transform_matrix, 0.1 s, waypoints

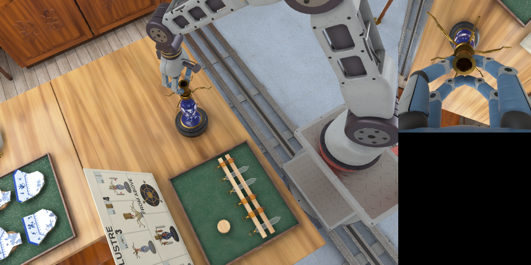R 594 -424 255, 0 0 -100, 84 54 0, 20, tips 18 -18 146, 18 18 146, -18 5 141, -18 -5 141. Base. Camera 755 136 1037, -15 -42 -89, -87 48 -8
matrix: -0.541 0.841 0.003 0.594 0.841 0.541 -0.001 -0.424 -0.002 0.002 -1.000 0.255; gripper: 0.020; thumb: 0.018 -0.018 0.146; index: 0.018 0.018 0.146; middle: -0.018 0.005 0.141; ring: -0.018 -0.005 0.141
base: 0.000 0.000 0.000

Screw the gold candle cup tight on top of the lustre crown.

matrix: -0.056 0.998 0.002 0.585 0.998 0.056 -0.002 -0.427 -0.002 0.002 -1.000 0.255; gripper: 0.006; thumb: 0.018 0.006 0.134; index: 0.018 -0.017 0.128; middle: -0.018 -0.015 0.130; ring: -0.018 0.015 0.130
